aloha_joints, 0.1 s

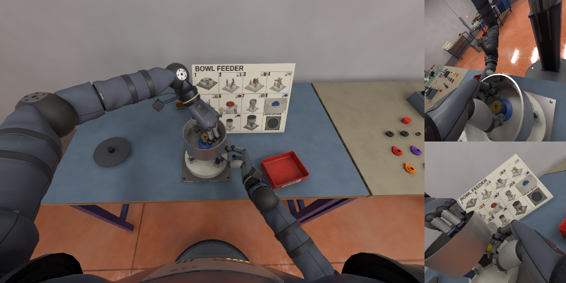R joints -13 16 -26 111 -15 -17 103, 468 -40 106, 46 83 -31, 88 -48 0, 15, tips 15 31 124, 23 60 125, 6 61 125, -10 43 56, -22 42 50. L joints 77 23 -90 74 117 -74 -83, 502 26 167, 0 -1 -100, 60 80 0, 32, tips 15 -23 124, 24 -70 125, 6 -70 125, -10 -40 66, -22 -39 59. Torso joints 799. Base. Head 0 55. Camera 122 0 680, 57 0 -82, 0 -100 0
[1.346, 0.393, -1.578, 1.295, 2.046, -1.288, -1.445, 0.34, 0.015, -0.023, 0.124, 0.024, -0.070, 0.125, 0.006, -0.070, 0.125, -0.010, -0.040, 0.066, -0.022, -0.039, 0.059, -0.231, 0.279, -0.461, 1.931, -0.267, -0.302, 1.801, 0.15, 0.015, 0.031, 0.124, 0.023, 0.060, 0.125, 0.006, 0.061, 0.125, -0.010, 0.043, 0.056, -0.022, 0.042, 0.050, 0.799, 0.000, 0.000, 0.000, -0.001, 0.959]

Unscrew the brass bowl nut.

[1.370, 0.232, -1.605, 1.083, 2.061, -1.571, -1.837, 0.33, 0.016, -0.023, 0.124, 0.024, -0.070, 0.125, 0.006, -0.070, 0.125, -0.010, -0.040, 0.066, -0.021, -0.039, 0.059, -0.228, 0.281, -0.463, 1.930, -0.265, -0.306, 1.801, 0.00, 0.016, 0.043, 0.121, 0.022, 0.056, 0.123, 0.006, 0.053, 0.121, -0.010, 0.043, 0.056, -0.022, 0.042, 0.051, 0.799, 0.000, 0.000, 0.000, -0.001, 0.958]
